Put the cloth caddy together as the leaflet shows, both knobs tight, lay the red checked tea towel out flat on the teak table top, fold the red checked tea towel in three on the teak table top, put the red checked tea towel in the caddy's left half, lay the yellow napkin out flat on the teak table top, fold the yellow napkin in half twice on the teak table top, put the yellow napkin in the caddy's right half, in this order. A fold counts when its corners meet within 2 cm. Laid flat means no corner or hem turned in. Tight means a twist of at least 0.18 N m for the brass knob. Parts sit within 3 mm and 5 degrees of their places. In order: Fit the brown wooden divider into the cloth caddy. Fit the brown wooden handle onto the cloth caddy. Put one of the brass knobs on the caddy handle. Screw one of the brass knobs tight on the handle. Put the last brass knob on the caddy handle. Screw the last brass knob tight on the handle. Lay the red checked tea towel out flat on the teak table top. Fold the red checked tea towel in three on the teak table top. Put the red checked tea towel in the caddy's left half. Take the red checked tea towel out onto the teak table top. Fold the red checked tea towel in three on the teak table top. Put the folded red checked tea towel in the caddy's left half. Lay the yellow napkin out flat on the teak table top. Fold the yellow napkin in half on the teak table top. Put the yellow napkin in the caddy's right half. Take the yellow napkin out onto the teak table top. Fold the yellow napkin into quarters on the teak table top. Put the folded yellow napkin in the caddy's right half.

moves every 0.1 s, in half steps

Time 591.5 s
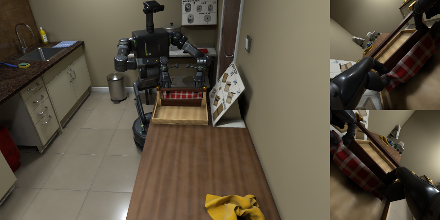C533 R495685609499597474513475404002t516542622i523559625m507558625r490543556l478542551e415636630 L547684604498597475530525592001t518460623i524444625m507444624r490457556l478458551e579669711

R496490495491500500500 L498486495493500501500
R496490495493500501500 L497488496493500501500
R496492498495500502500 L497492496
Re503490499 L498496499496500500500
hold
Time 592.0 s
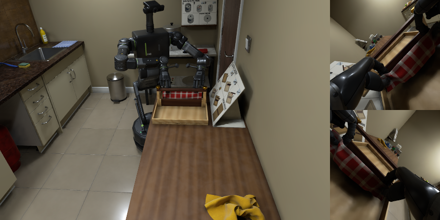C533 R494683608498595469513470406002t516542622i523559625m507558625r490543556l478542551e415635630 L546682603498595470530529591001t518460623i524444625m507444624r490457556l478458551e579669711

R497498501
hold
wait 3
R497500501 L497500501
R497504501 L497502501503498499500
R499508502501500498500 L496506500
